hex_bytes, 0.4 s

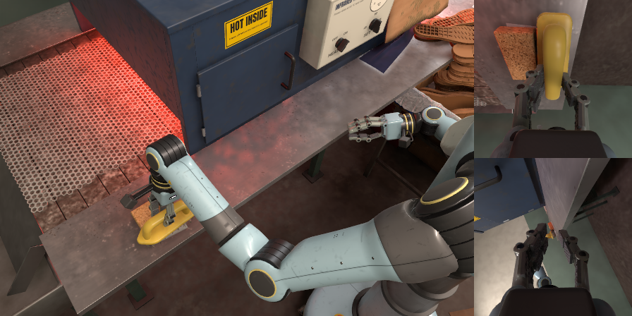R 346 887 744, -97 23 1, 22 93 -29, 20. L -188 854 439, -17 98 -14, 60 -1 -80, 24. Camera 934, 0 81 59, 100 0 0

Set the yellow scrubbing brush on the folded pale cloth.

8018007FF800800800CFA8177FC83A800800800CD2
